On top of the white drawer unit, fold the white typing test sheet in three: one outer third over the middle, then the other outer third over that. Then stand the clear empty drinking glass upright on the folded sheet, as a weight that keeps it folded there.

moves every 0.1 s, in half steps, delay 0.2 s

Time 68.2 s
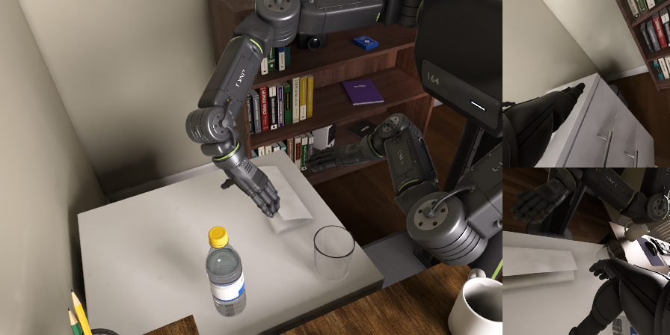C540 R490652400484598512589519459080t513478597i518598598m503599600r489599597l476596580e508578462 L546673441486599506594515468025t547413562i522379581m504371585r485378582l466397571e571628356

R609474428501564474500t500501501i500501500 L573494414492498488500e432334551
R623482427500558478500t501498500m500501500 L558492429e457374555
R629486426500554478500 L540494450e475414548
R629490426500552480500t500500499 L521496471e488452530
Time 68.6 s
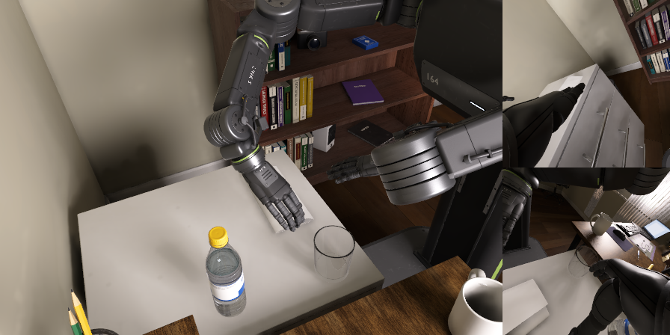C540 R506647389505599515569507428080t513481598i518599599m503599601r489599597l476596580e508576462 L559672427491600504594510468025t547413562i522379581m504371585r485378582l466397571e553597359

R620496434499546482500t499500500e507486473
R590508451501534486500t499500500e505502472 L505500495498500498500
R558518472500522490500e503510482
R529516487
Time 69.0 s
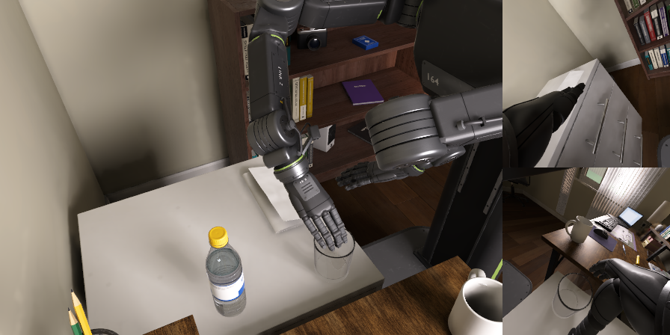C540 R527646377519597512546502411080t513481598i518598599m503598600r489599597l476596580e509572458 L563671422493600503594508468025t547413562i522379581m504371585r485378582l466397571e550586365

hold
hold
hold
R502508500
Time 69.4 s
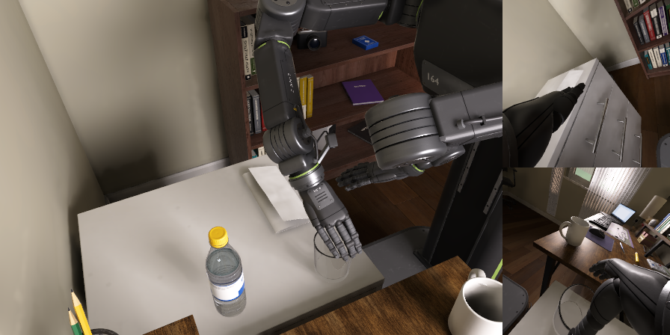C540 R532648374524597511540500408080t513481599i518598599m503598600r489599597l476596580e510573456 L563671422493600502594507468025t547413562i522379581m504371585r485378582l466397571e550586366

R500518498
R500532498
R500542498
R500548498
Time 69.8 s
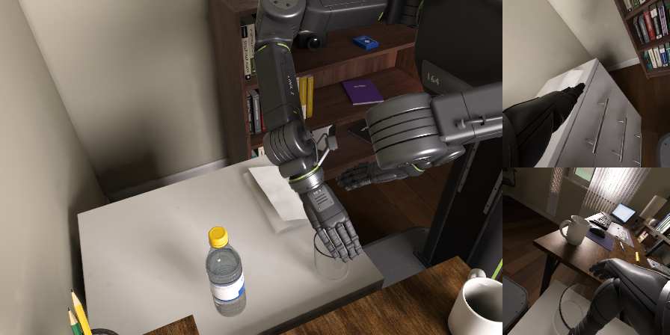C540 R532650374524597510540500408080t513481599i518598599m503598600r489599597l476596580e510574455 L563671422493600502594507468025t547413562i522379581m504371585r485378582l466397571e550586366

R498548498
R500540500
R500528500
R502514500
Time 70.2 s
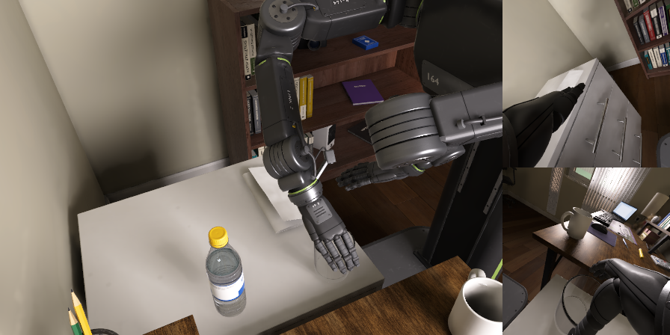C540 R531658373524597510540500408080t513481599i518598599m503598600r489599597l476596580e510579454 L563671422493600502594507468025t547413562i522379581m504371585r485378582l466397571e550586366

hold
hold
R502500500
hold
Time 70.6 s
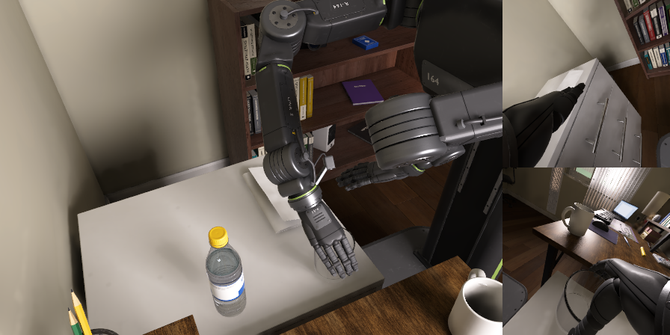C540 R531661373524597510540500408080t513481599i518598599m503598600r489599597l476596580e510582453 L563671422493600502594507468025t547413562i522379581m504371585r485378582l466397571e550586366

hold
Rt500504502i500494503m500495503r500495503l500496503
hold
Rt500504502i500494503m500495503r500495503l500496503
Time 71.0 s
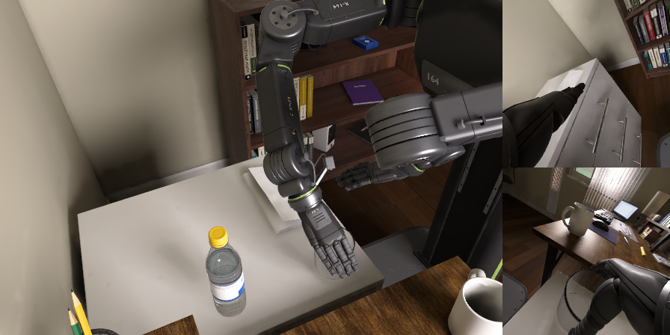C540 R531661373524597510540500408080t513481599i518598599m503598601r489599597l476596580e510582453 L563671422493600502594507468025t547413562i522379581m504371585r485378582l466397571e550586366

Ri500496503m500495503r500495503l500496503
Rt500502501i500497502m500495502r500495502l500496503
Rt500502501i500496502m500494501r500495501l500495503
Rt500504502i500499500m500494500r500495501l500495503
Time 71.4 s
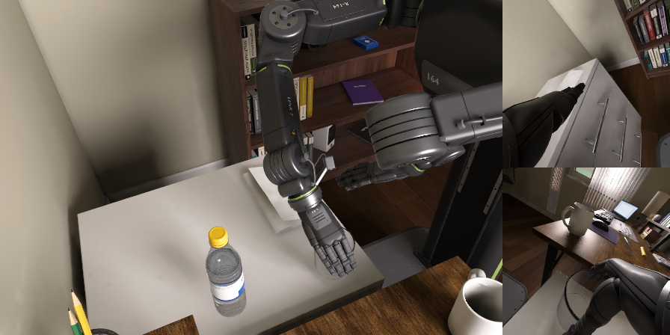C540 R531661373524597510540500408080t512485601i518591603m503591605r490592601l476590584e510582453 L563671422493600502594507468025t547413562i522379581m504371585r485378582l466397571e550586366

Rt501500500m500495500r500494500
Rm500495500r500494500l500499501
Rt500499499i500501500m500495500r500495500
Rm500495500r500495500l500497502
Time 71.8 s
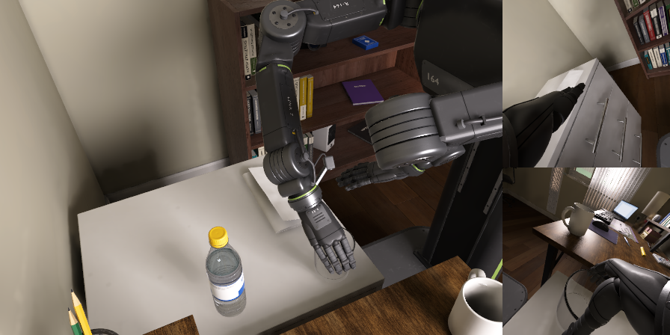C540 R531661373524597510540500408080t513486602i518590603m504584605r490585602l476585587e510582453 L563671422493600502594507468025t547413562i522379581m504371585r485378582l466397571e550586366

Rt500505501i500498500m500499500r500499500
Rt500518504i500491502m500496500r500501500
Rt501530504i500485503m500492500
Rt501530503i500485503m500489500
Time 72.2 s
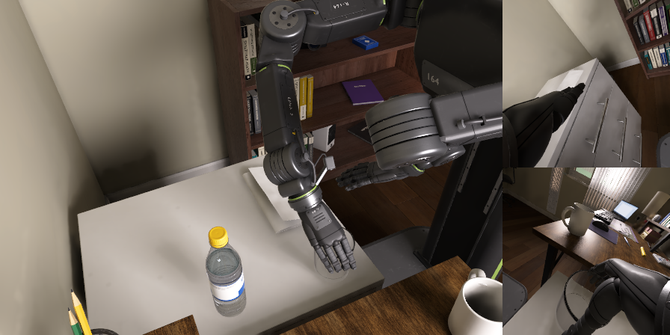C540 R531661373524597510540500408080t513488602i518589604m504581605r490580602l476582589e510582453 L563671422493600502594507468025t547413562i522379581m504371585r485378582l466397571e550586366

Rt500527502i499485503m500484499r500499500
Rt500526503i499483504m500483499r500497500l501498501
hold
Rt500527502m501484499
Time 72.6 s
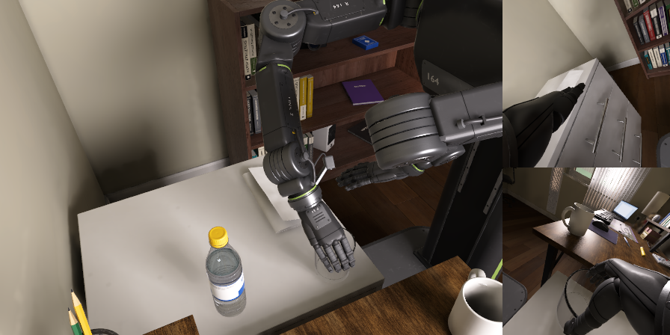C540 R531661373524597510540500408075t513496604i518586604m503582605r490581602l476582589e510582453 L563671422493600502594507468025t547413562i522379581m504371585r485378582l466397571e550586366

hold
hold
R502490500i498478504m501485499
R502478502
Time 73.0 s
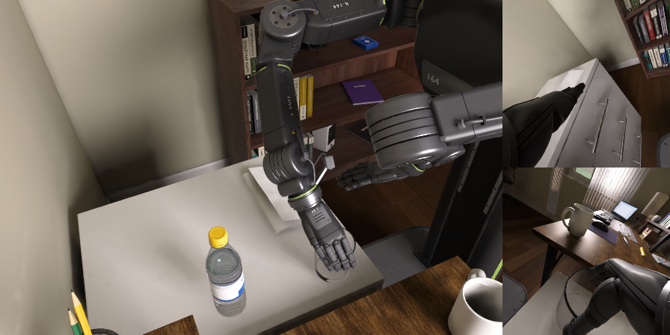C540 R531661373524597510540500408079t513493604i519589604m503582605r490579602l477580590e510582453 L563671422493600502594507468025t547413562i522379581m504371585r485378582l466397571e550586366

R493462517
R483454536
R468460565
R457474590
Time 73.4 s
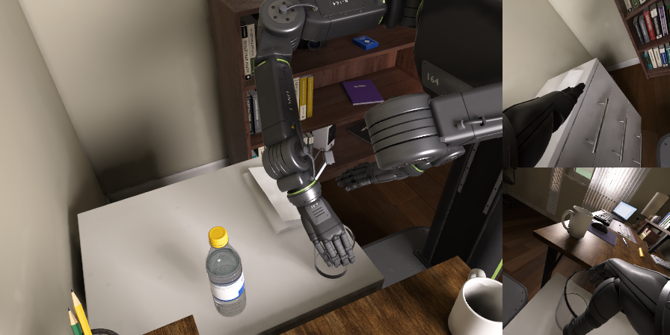C540 R531657375524597510540500408078t512493604i518588604m503581606r490579602l477580590e510580454 L563671422493600503594507468025t547413562i522379581m504371585r485378582l466397571e550586365

R448482604
R447488610
R445488612
R445490612
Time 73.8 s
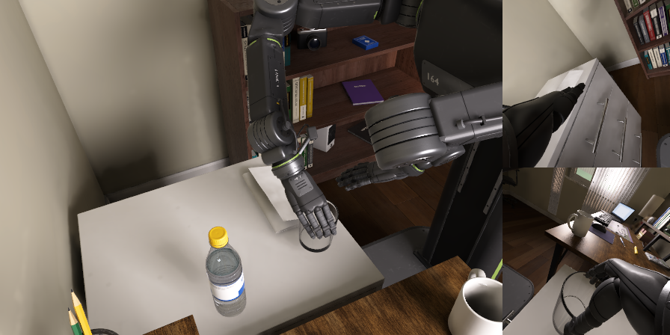C540 R523653390523597510539500408074t512495604i518585605m503581606r490579602l477580590e508576468 L563671422493600502594507468025t547413562i522379581m504371585r485378582l466397571e550586366

R445490612
R447492610
R448494608
R451498603
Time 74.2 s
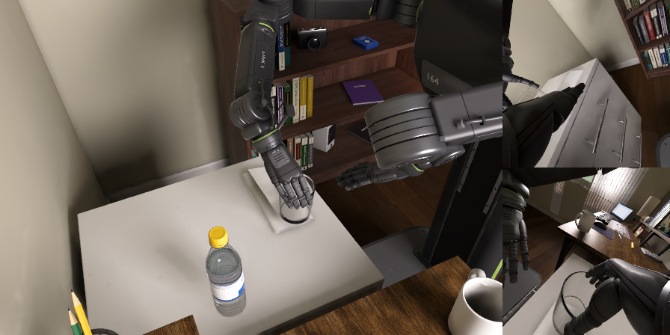C540 R513652409523597510539500408074t512495604i518585605m503580606r490579602l477580590e508575486 L563671422493600502594507468025t547413562i522379581m504371585r485378582l466397571e550586365

R458498584
R471498560
R484498534
hold
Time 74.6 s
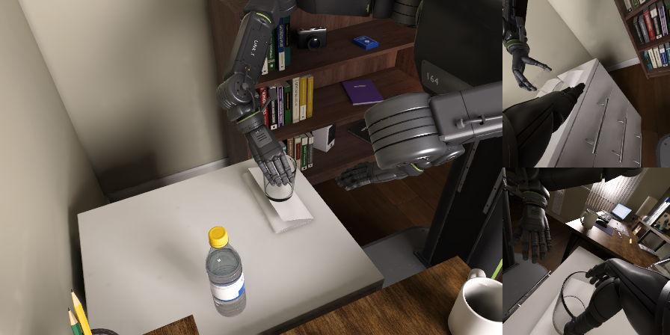C540 R505652425523597510539500408074t512495604i518585605m503580606r490579602l477580590e512576499 L563671423493600502594507468025t547413562i522379581m504371585r485378582l466397571e550586365

hold
Rt501526502i498483503m502485499
hold
hold
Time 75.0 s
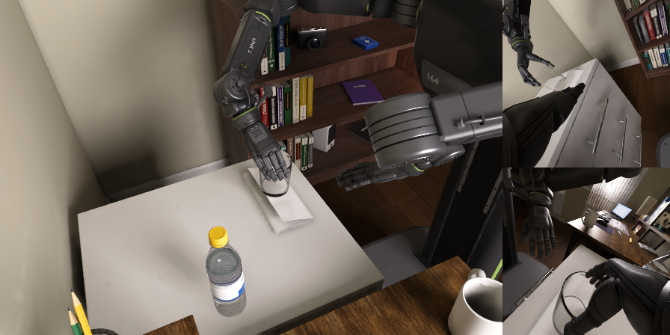C540 R504652428524597510540500408074t512495604i518585605m503580606r490579602l477580590e513576502 L563671422493600502594507468025t547413562i522379581m504371585r485378582l466397571e550586365

R504504499
R507514497
R507522497
R507526497
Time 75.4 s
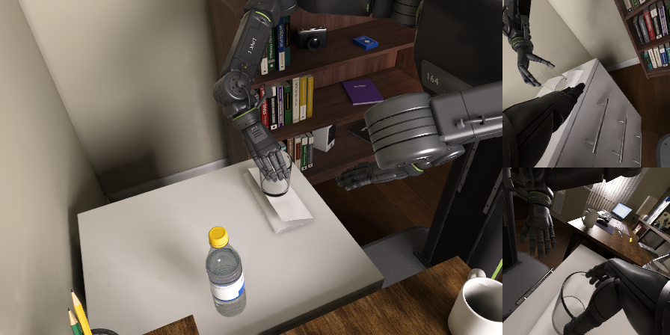C540 R504652428524597510540500408075t512495604i518586605m503580606r490579602l477580590e513576502 L563671422493600502594507468025t547413562i522379581m504371585r485378582l466397571e550586365

R504524499
R502522498
R502516498t501526502
R502510498
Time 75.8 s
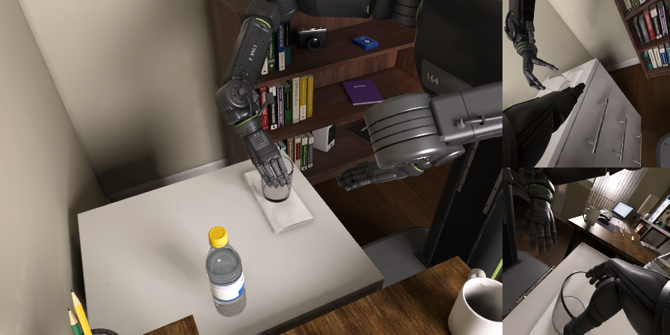C540 R504657428524597510540500408075t512495604i518586605m503580606r490579602l477580590e512579501 L563671422493600502594507468025t547413562i522379581m504371585r485378582l466397571e550586365

hold
R502504500
L502500500
hold
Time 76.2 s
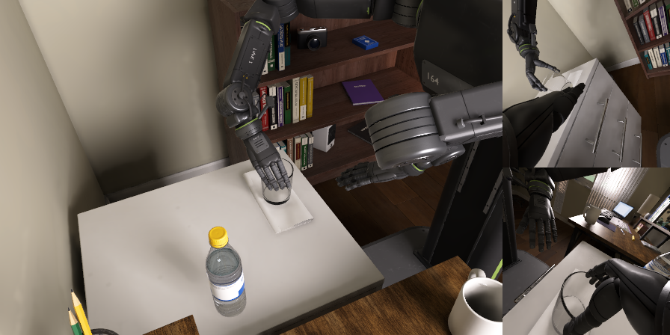C540 R504659428524597510540500408076t513494604i518586605m503580606r490579602l477580590e512580500 L563671422493600502594507468025t547413562i522379581m504371585r485378582l466397571e550586365

hold
Rt500513502i499491502m501493500
Rt499500500i500499500m500500501
Rt500499500i500501500m500501500r500501500l500501500
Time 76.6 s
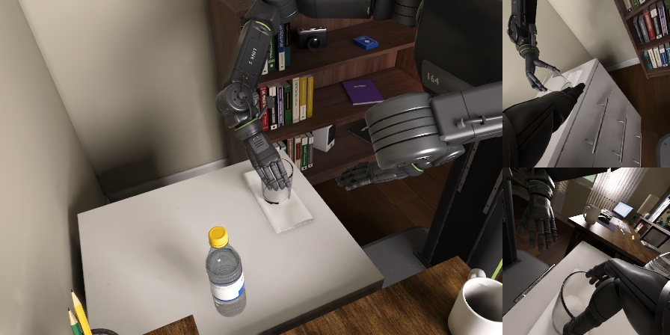C540 R504659428524597510540500408076t513494604i518586605m503580606r490579602l477580590e512580500 L563671423493600502594507468025t547413562i522379581m504371585r485378582l466397571e550586366

Rt500499501i500502500m500502500r500502500l500502499
Rt500500501i500502500m500502500r500503500l500503499
R504502499t500501501i499501500m500503500r500504500l500503498
Rt500496498i499509495m500510498r500511498l499511493
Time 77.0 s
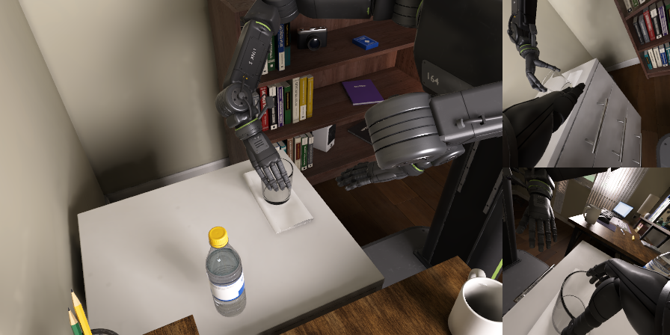C540 R504659428524597510540500408080t513488603i518589604m503582606r490580602l477580590e512580500 L563671423493600502594507468025t547413562i522379581m504371585r485378582l466397571e550586366

Rt499490494i499514490m500515494r500517495l499514491
Rt500488491i500518486m500514493r500514495l500512492
Ri500512491m500512493r500511495l500509493
Rt499496497i500502498r500507496l499505495
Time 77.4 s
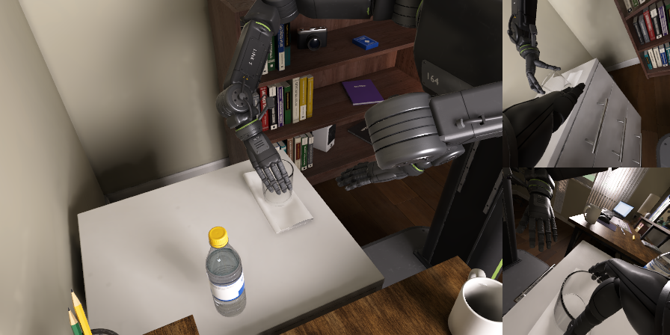C540 R504659428524597510540500408080t513480599i517599599m503594603r489595599l476593582e512580500 L563671423493600502594507468025t547413562i522379581m504371585r485378582l466397571e550586366

Rt498500500i500496503l499503497
Rt500501501r500502498
Rt501501501i500498502
hold
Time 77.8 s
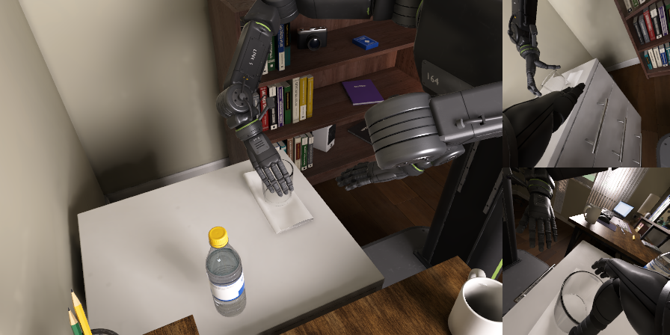C540 R504659428524597510540500408080t512475594i517604594m503603597r489603594l476598578e512580500 L563671423493600502594507468025t547413562i522379581m504371585r485378582l466397571e550586366

hold
hold
hold
R502486500
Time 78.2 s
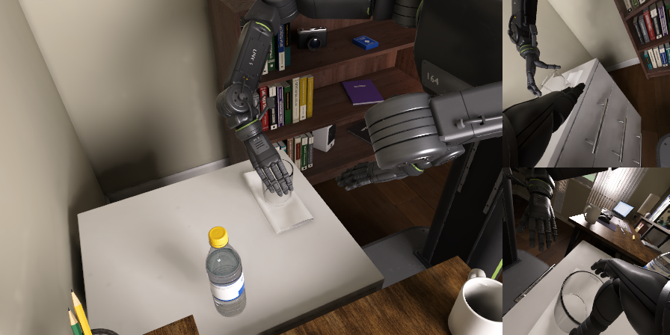C540 R504659428524597510540500408080t513476595i517603596m503603597r489603594l476598578e512580500 L563671423493600502594507468025t547413562i522379581m504371585r485378582l466397571e550586366

R502472500
R502454498
R500440502
R487434516
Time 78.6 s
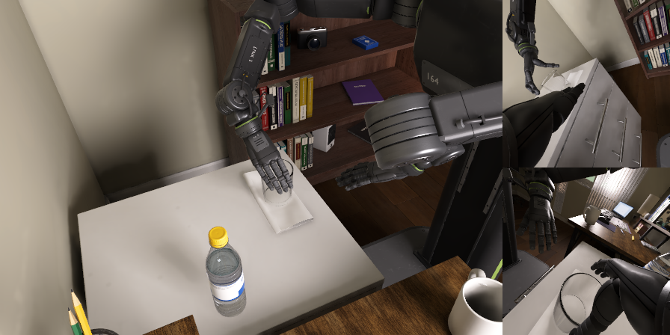C540 R504657428523597510540500408080t513476595i517603596m503603597r489603594l476598578e512579500 L563671423493600502594507468025t547413562i522379581m504371585r485378582l466397571e550586366

R474434534
R455440555
R445446567
R440450572
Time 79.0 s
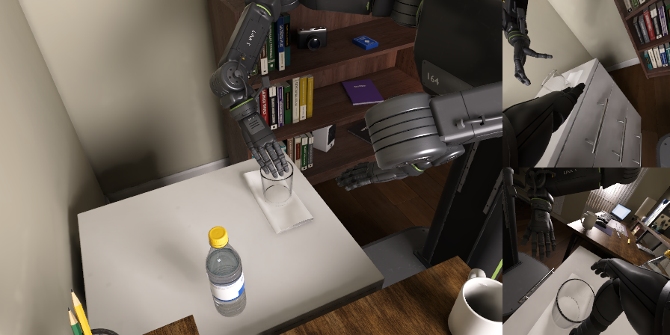C540 R501646431523597510540500408080t513475595i517603596m503603597r489603594l476598578e514575504 L563671423493600502594507468025t547413562i522379581m504371585r485378582l466397571e550586366

R442452571
R453460558
R468472543
R482484523
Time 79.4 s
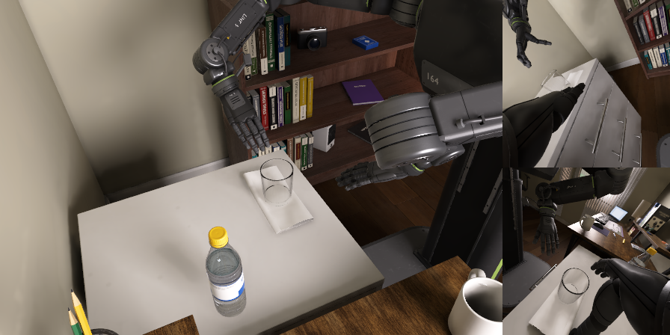C540 R491638443523597510539500408080t513475595i517603596m503603597r489603594l476598578e517573510 L563671423493600502594507468025t547413562i522379581m504371585r485378582l466397571e550586366

hold
hold
R502498500
hold
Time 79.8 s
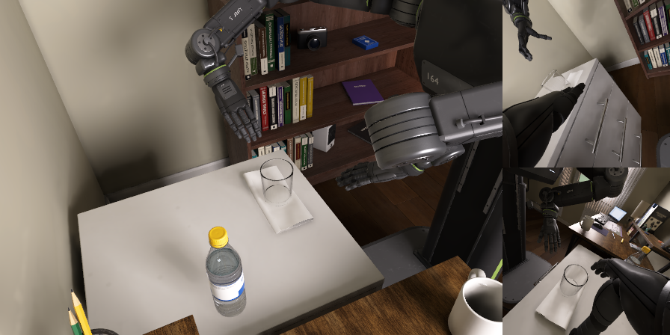C540 R487635448524597510539500408080t513475595i517603596m503603597r489603594l476598578e517572511 L563671423493600502594507468025t547413562i522379581m504371585r485378582l466397571e550586366

hold
hold
hold
hold
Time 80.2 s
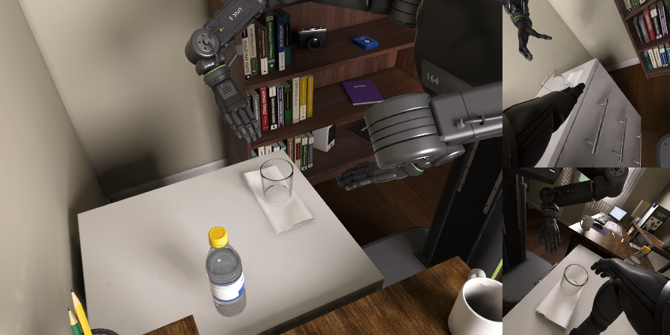C540 R487635448524597510540500408080t513475595i517603596m503603597r489603594l476598578e517572511 L563671423493600502594507468025t547413562i522379581m504371585r485378582l466397571e550586366

hold
hold
hold
hold
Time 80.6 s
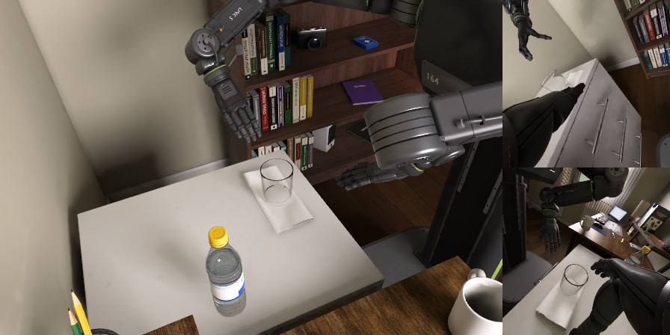C540 R487635448524597510540500408080t513475595i517603596m503603597r489603594l476598578e517572511 L563671423493600502594507468025t547413562i522379581m504371585r485378582l466397571e550586366

hold
hold
hold
hold
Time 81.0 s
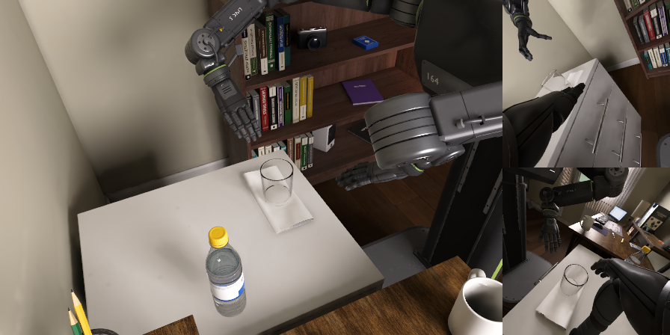C540 R487635448524597510540500408080t513475595i517603596m503603597r489603594l476598578e517572511 L563671423493600502594507468025t547413562i522379581m504371585r485378582l466397571e550586366

hold
hold
hold
hold
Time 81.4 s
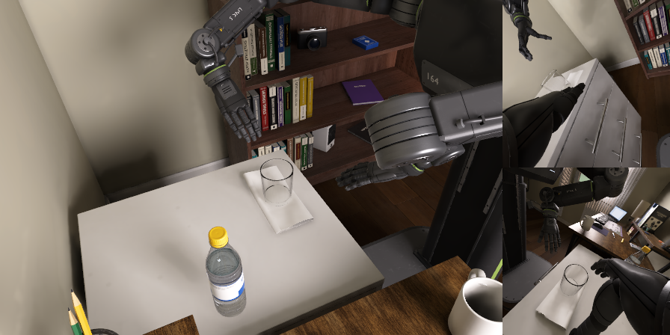C540 R487635448524597510540500408080t513475595i517603596m503603597r489603594l476598578e517572511 L563671423493600502594507468025t547413562i522379581m504371585r485378582l466397571e550586366

done
